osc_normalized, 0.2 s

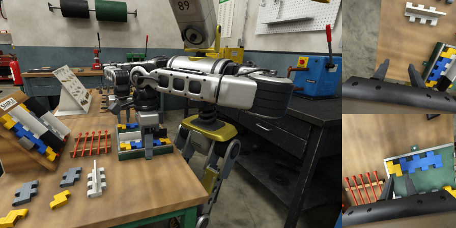R 315 -209 83, -8 -17 -98, -91 41 0, 28. L 426 136 131, 0 0 -100, -42 -91 0, 52. Base. Camera 706 540 412, -64 -69 -34, -74 67 2

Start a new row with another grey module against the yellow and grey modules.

[-0.052, -0.020, 0.216, 0.108, -0.052, 0.001, 0.50, 0.000, 0.000, 0.000, 0.000, 0.000, 0.000, 0.06, 0.000, 0.000, 0.000]
